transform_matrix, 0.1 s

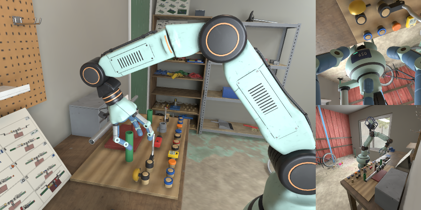R 417 -65 1079, -48 -13 -87, -60 -67 43, 66, tips 0 -41 146, 35 20 147, -35 21 146. Base. Camera 262 506 1410, 16 -93 -34, -98 -18 5
matrix: 0.637 -0.603 -0.480 0.417 -0.731 -0.671 -0.126 -0.065 -0.246 0.431 -0.868 1.079; gripper: 0.066; thumb: 0.000 -0.041 0.146; index: 0.035 0.020 0.147; middle: -0.035 0.021 0.146
base: 0.000 0.000 0.000

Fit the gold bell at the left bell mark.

matrix: 0.637 -0.603 -0.480 0.418 -0.731 -0.671 -0.126 -0.064 -0.246 0.431 -0.868 1.066; thumb: 0.000 -0.042 0.147; index: 0.035 0.021 0.146; middle: -0.036 0.020 0.146
